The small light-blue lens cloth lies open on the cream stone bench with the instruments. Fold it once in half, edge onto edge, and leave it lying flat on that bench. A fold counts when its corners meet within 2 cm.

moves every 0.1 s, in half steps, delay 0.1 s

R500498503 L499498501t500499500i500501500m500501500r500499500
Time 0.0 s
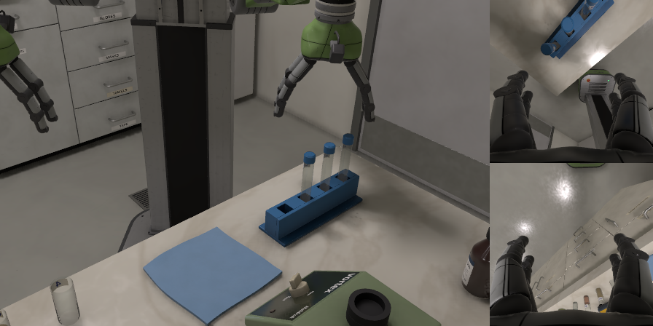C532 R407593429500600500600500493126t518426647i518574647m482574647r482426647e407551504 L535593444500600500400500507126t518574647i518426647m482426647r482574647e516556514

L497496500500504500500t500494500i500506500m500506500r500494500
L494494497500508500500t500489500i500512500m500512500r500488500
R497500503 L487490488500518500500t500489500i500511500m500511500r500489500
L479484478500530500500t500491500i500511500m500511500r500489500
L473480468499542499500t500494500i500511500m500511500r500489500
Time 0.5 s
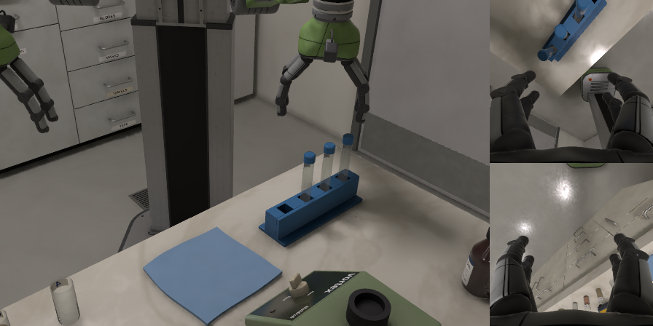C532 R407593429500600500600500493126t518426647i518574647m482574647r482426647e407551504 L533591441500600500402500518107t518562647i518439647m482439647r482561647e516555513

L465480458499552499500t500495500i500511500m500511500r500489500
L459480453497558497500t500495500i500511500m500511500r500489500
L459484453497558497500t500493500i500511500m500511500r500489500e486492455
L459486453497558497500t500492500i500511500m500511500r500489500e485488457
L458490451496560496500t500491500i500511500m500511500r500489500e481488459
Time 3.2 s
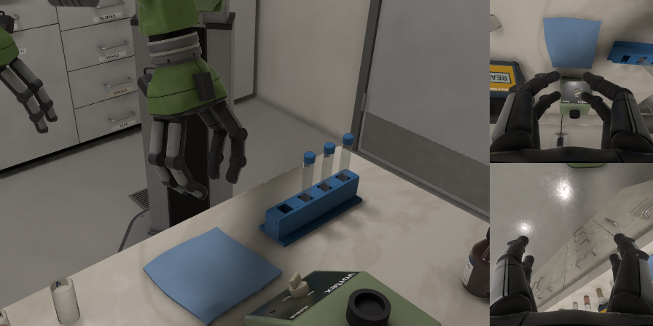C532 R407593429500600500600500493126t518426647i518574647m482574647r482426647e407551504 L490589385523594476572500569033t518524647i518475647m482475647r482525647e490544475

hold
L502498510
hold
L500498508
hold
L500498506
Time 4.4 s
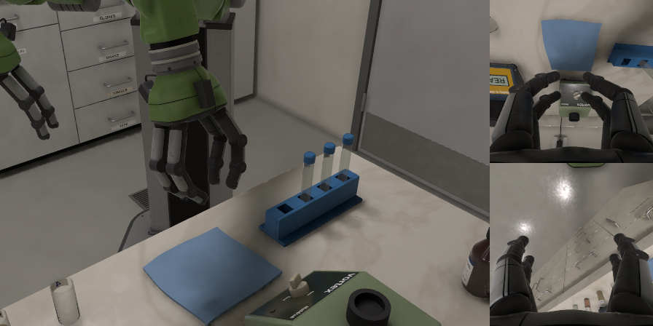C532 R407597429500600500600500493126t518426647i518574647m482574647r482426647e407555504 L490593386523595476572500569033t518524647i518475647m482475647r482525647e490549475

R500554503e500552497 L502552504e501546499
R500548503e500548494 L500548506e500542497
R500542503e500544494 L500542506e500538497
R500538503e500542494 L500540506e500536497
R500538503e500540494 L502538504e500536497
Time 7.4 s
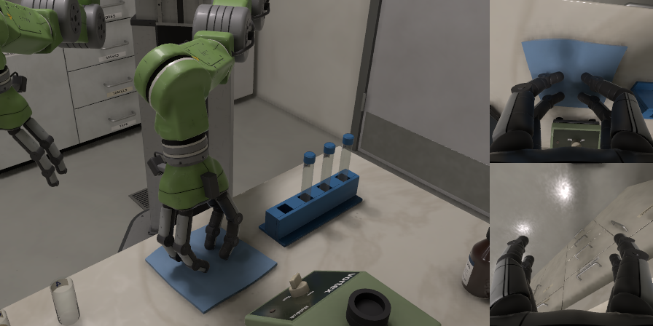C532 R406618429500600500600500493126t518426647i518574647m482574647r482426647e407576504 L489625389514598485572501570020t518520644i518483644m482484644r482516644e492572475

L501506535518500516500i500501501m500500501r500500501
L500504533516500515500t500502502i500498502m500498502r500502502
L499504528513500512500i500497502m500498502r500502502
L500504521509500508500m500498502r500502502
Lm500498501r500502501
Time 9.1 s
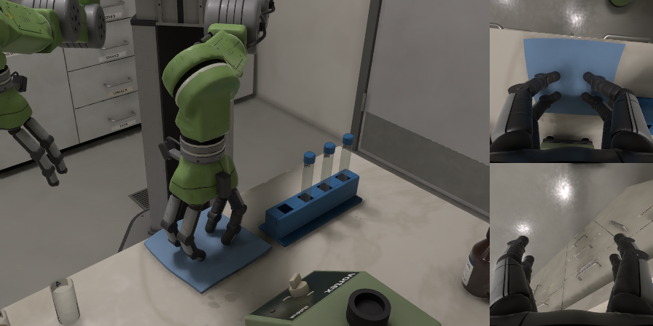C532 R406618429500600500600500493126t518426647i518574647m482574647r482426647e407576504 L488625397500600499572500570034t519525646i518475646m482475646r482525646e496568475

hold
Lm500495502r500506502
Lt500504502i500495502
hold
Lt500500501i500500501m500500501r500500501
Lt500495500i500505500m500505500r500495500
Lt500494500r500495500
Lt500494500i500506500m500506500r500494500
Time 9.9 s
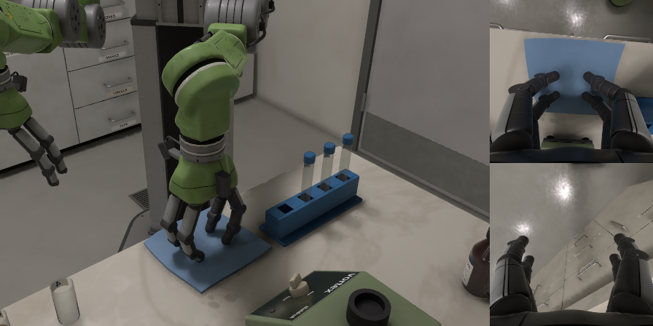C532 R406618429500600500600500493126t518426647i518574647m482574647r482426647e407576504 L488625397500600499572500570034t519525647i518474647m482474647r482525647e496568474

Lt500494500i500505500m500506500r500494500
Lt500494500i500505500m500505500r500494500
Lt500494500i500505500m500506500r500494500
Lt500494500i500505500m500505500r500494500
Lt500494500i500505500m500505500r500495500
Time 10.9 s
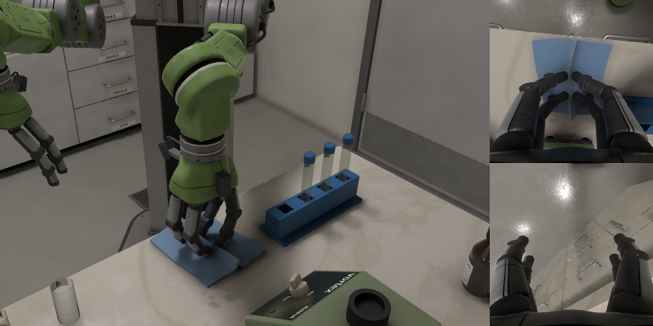C532 R406618429500600500600500493126t518426647i518574647m482574647r482426647e407576504 L488625397500600499572500570003t519507647i518487647m482489647r482510647e496568474

Li500502499m500506499r500493499
Lm500507499r500492499
Lt500494498i500507497m500507497r500493497
Lt500489495i500515494m500514493r500485492
Lt500485493i500522490m500521489r500479488
Lt500484492i500524489m500523489r500477488
hold
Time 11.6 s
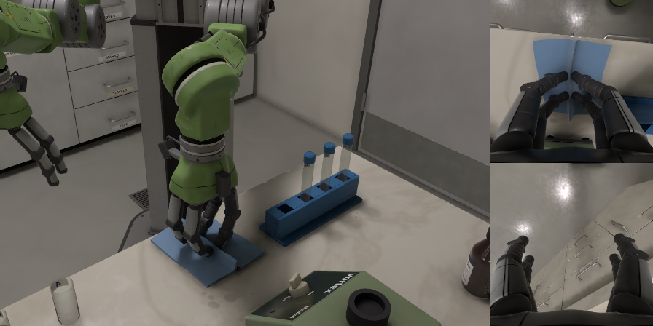C532 R406618429500600500600500493126t518426647i518574647m482574647r482426647e407576504 L488625397500600499572500570001t519506647i518488647m482490647r482508647e496568475

hold
L502492504
L502472504
L502444504m500522489
L502426507
L500430508
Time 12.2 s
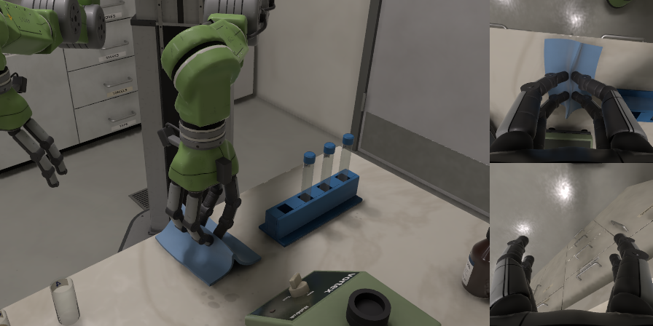C532 R407618429500600500600500493126t518426647i518574647m482574647r482426647e407576504 L488617397500600499572500570001t519506647i518488647m482490647r482508647e496564474

L500448508
L500470506
L500490506501500501500
hold
hold
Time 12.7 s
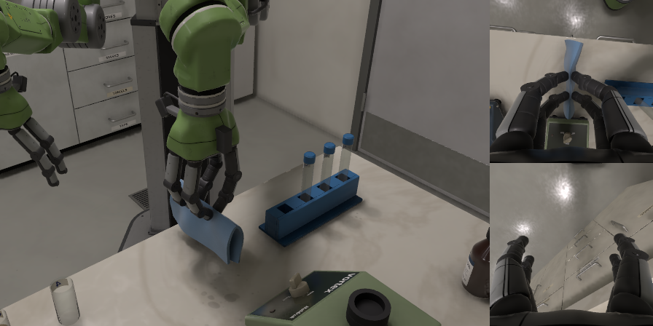C532 R406618429500600500600500493126t518426647i518574647m482574647r482426647e407576504 L488608397500600500572500570001t519506647i518488647m482490647r482508647e496555474

hold
hold
hold
hold
hold
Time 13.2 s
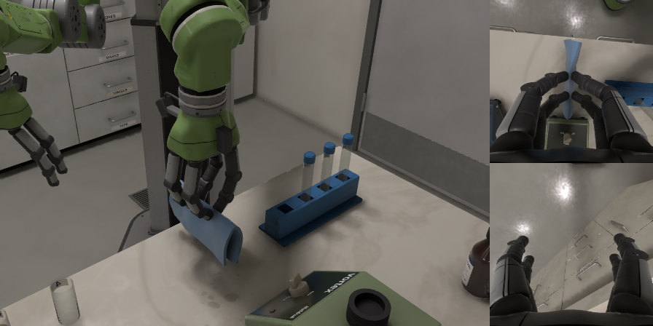C532 R407618429500600500600500493126t518426647i518574647m482574647r482426647e407576504 L488608397500600500572500570001t519506647i518488647m482490647r482508647e497555474

hold
hold
hold
hold
hold
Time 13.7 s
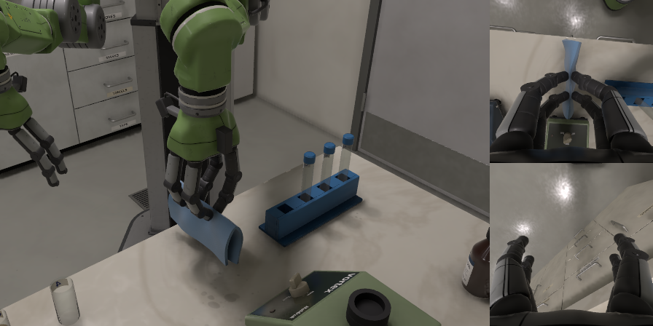C532 R407618429500600500600500493126t518426647i518574647m482574647r482426647e407576504 L488608397500600500572500570001t519506647i518488647m482490647r482508647e496555474

hold
hold
hold
hold
hold
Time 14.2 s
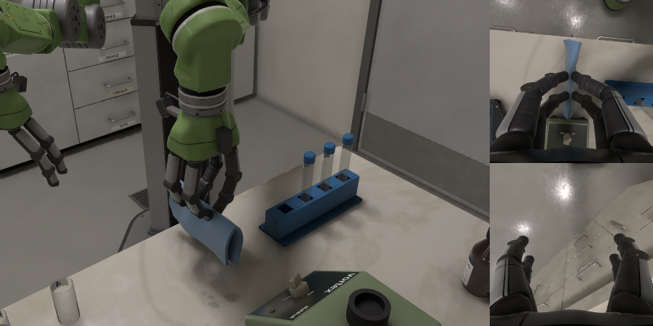C532 R407618429500600500600500493126t518426647i518574647m482574647r482426647e407576504 L488608397500600500572500570001t519506647i518488647m482490647r482508647e496555474

hold
hold
hold
L500498506496492502500
L502498504493480505500
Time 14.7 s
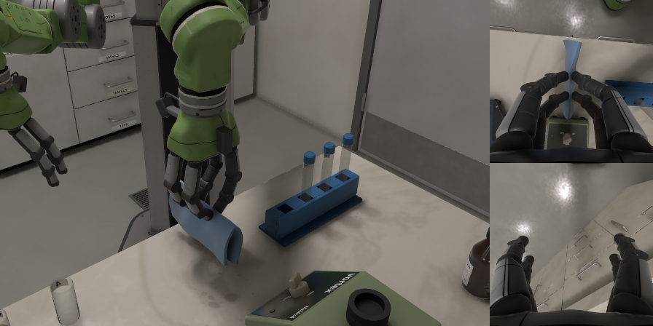C532 R407618429500600500600500493126t518426647i518574647m482574647r482426647e407576504 L488608397500600500571501570001t519506647i518488647m482490647r482508647e496555474

Re500498494 L503500500488464511500e511538512
L504500493482452514500
L508502483477446514500
L507498471472444513500
L507504466472446510500
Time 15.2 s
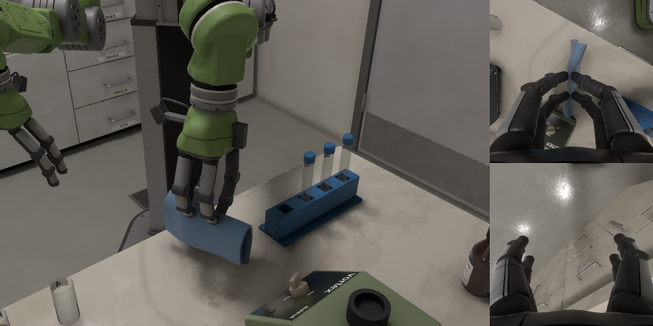C532 R407618429500600500600500493126t518426647i518574647m482574647r482426647e407576504 L489608393493598482538519591001t518506647i518488647m482490647r482508647e499565479

L506506463472450507500
L507510468470456503500
L504512477469462502500
L500516492469468499500
L496520507470474497500
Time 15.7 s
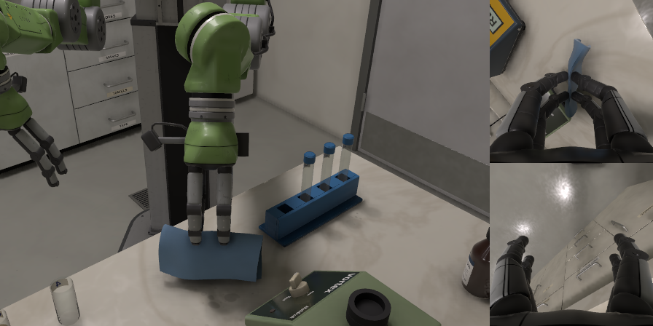C532 R407618429500600500600500493126t518426647i518574647m482574647r482426647e407576504 L491611383501589455497545589001t518505647i518488647m482490647r482507647e498579484

L497522519470484497500
L497522524470492497500
L497524527471496496500
L497524530471500496500
L495524533471500496500
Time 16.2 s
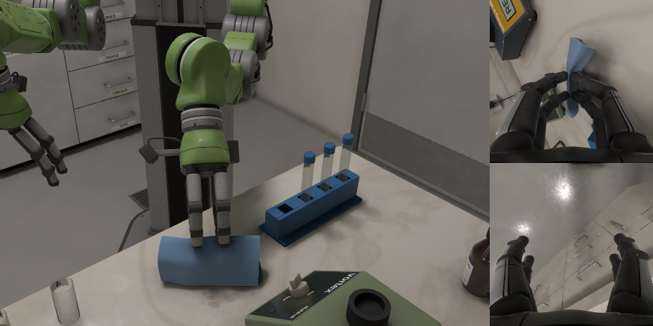C532 R406618429500600500600500493126t518426647i518574647m482574647r482426647e407576504 L490617388510574433489568573001t518505647i518488647m482489647r482507647e496600498

L496520534473500494500
L496516531477500496500
L496512526483500498500
L497508519489500498500
L499506513493500499500
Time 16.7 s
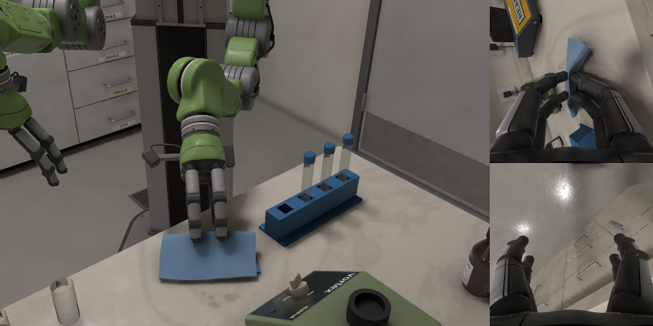C532 R406618429500600500600500493126t518426647i518574647m482574647r482426647e407576504 L489621395511558419492582557001t518505647i518488648m482489648r482507647e496616514

hold
hold
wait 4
L500498500
L500498497
hold
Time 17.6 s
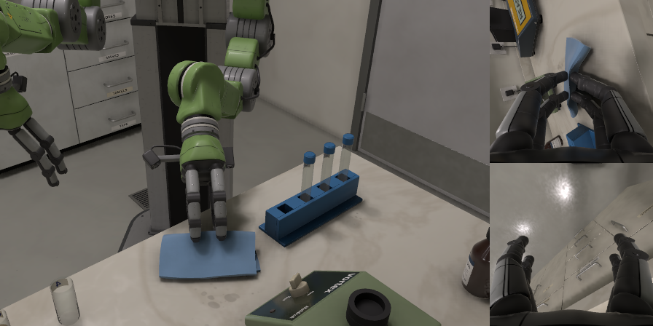C532 R406618429500600500600500493126t518426647i518574647m482574647r482426647e407576504 L489621396512556418492583556001t518505647i518488648m482489648r482507647e497618516

hold
hold
L500498506t500488494i500521490m500520490r500482491
L500496506t500500498i500509495m500508495r500495496
L499494510t500513499i500495498m500493498r500511499
L499490516t500517500i500489499m500488499r500516500
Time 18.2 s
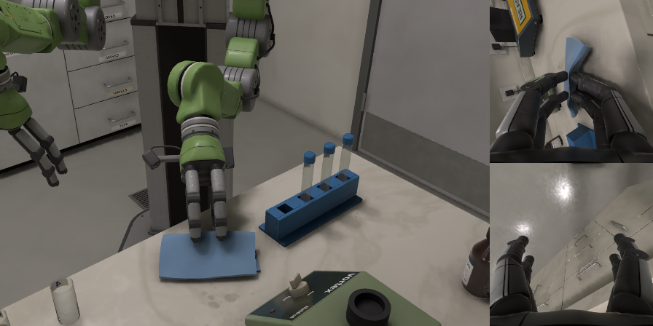C532 R406618429500600500600500493126t518426647i518574647m482574647r482426647e407576504 L489621396512556418492583556002t518506647i518488647m482489647r482507647e497618516

L500486521504500501500t500516501i500487501m500487501r500517501
L504482522511500502500t500507501i500492501m500492501r500509501
L514472518521500503500m500497500r500503500
L519468512527500503500
L520472505527500503500
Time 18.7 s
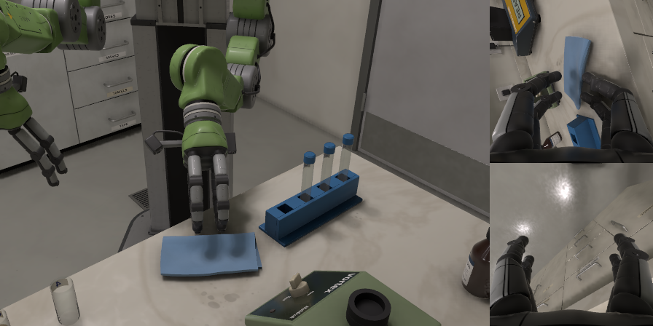C532 R406618429500600500600500493126t518426647i518574647m482574647r482426647e407576504 L490617400511563423491578562030t518524647i518477647m482477647r482523647e497615515

L516478501521500503500
L508488500511500502500
L503494503
hold
hold
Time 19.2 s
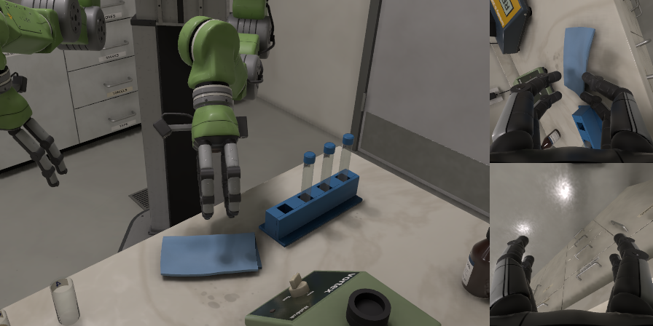C532 R407618429500600500600500493126t518426647i518574647m482574647r482426647e407576504 L493613401509574434490567573030t518523647i518477647m482477646r482523647e498606508

hold
hold
L500500500
L499502501
hold
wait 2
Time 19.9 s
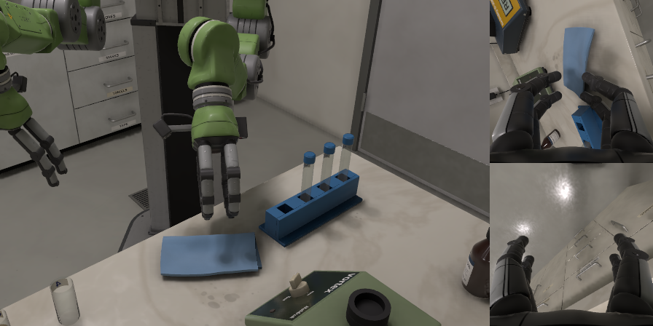C532 R407618429500600500600500493126t518426647i518574647m482574647r482426647e407576504 L493613401509574433490567573030t518523647i518477647m482477646r482523647e498607508

L506498503510500501500
L510502504521500503500
L511508502534500504500e507450450
L513516501543500506500e506440436
L510518498547500507500
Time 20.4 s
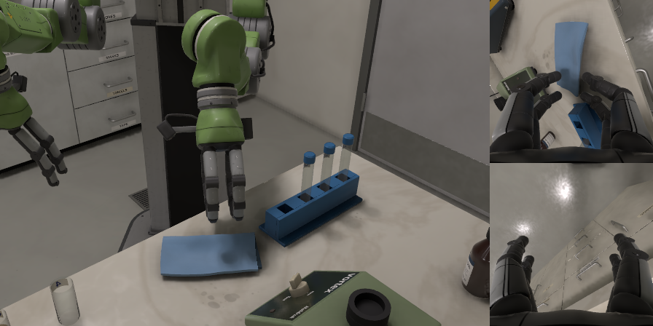C532 R406618429500600500600500493126t518426647i518574647m482574647r482426647e407576504 L495615401507586449488552585030t518523647i518477647m482477646r482523647e498601503

L507522498547500507500
L504520501543500506500
L501516501536500505500
L500512503521500503500
L502508504
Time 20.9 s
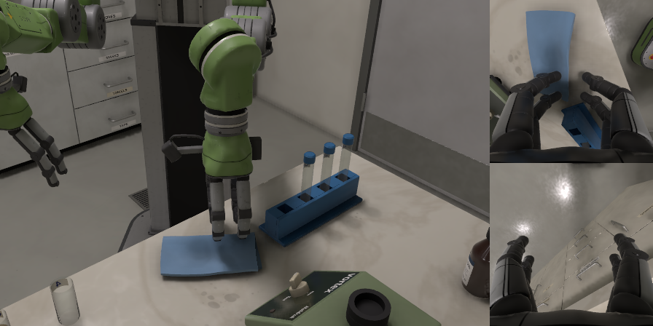C532 R407618429500600500600500493126t518426647i518574647m482574647r482426647e407575504 L496621401502599485486515598030t518523647i518477647m482477646r482523647e500581487

L500506506
L500506506
L498506509
L496504513
L497504516
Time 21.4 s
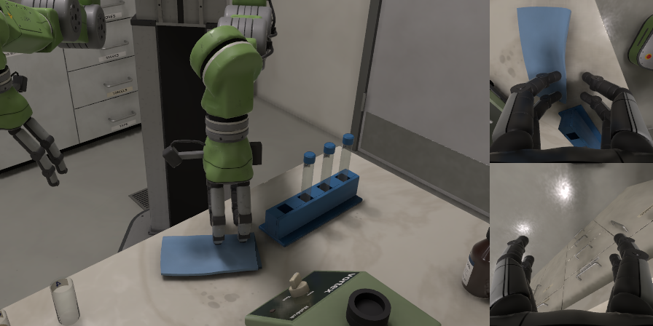C532 R407618429500600500600500493126t518426647i518574647m482574647r482426647e407575504 L496624403502599486486514598030t518523647i518477647m482477646r482523647e500581486

L499500516
L499492516
L499482513
L499466510490502499500
L498450509479500497500
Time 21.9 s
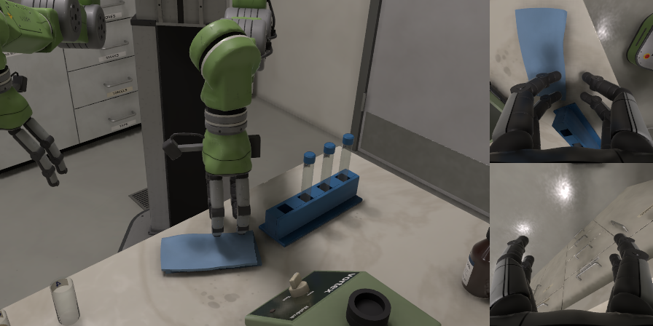C532 R407618429500600500600500493126t518426647i518574647m482574647r482426647e407575504 L496621406502599485486515598030t518523647i518477647m482477646r482523647e500582489

L499440510469500496500
L500432508464500495500
L500432506463500494500
L499438504464500495500
L499452501473500497500
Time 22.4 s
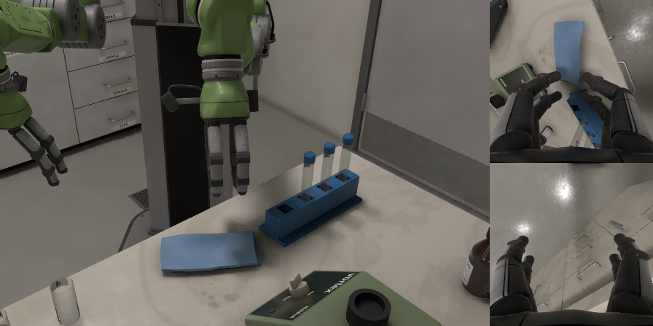C532 R407618429500600500600500493126t518426647i518574647m482574647r482426647e407575504 L496604406506589455488545588030t518523647i518477647m482477646r482523647e499589499

L500464500481500497500
L501480501489500498500
hold
L500500503
hold
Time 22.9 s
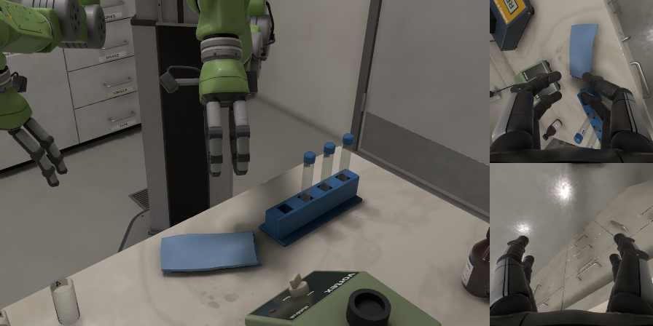C532 R407618429500600500600500493126t518426647i518574647m482574647r482426647e407575504 L496598406508583444489556582030t518523647i518477647m482477646r482523647e499593502

hold
hold
hold
hold
hold
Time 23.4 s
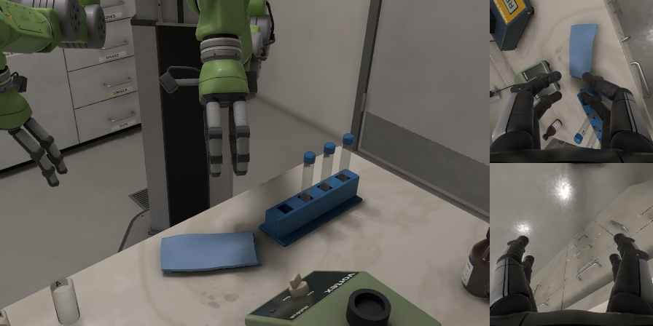C532 R407618429500600500600500493126t518426647i518574647m482574647r482426647e407575504 L496598406508583444489556582030t518523647i518477647m482477646r482523647e499593502

hold
hold
hold
hold
hold
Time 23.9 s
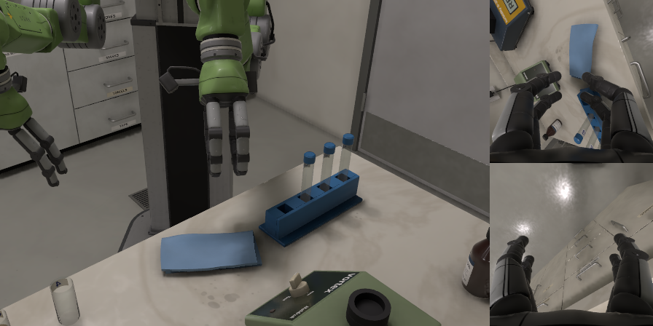C532 R407618429500600500600500493126t518426647i518574647m482574647r482426647e407575504 L496598406508583444489556582030t518523647i518477647m482477646r482523647e499593502

done
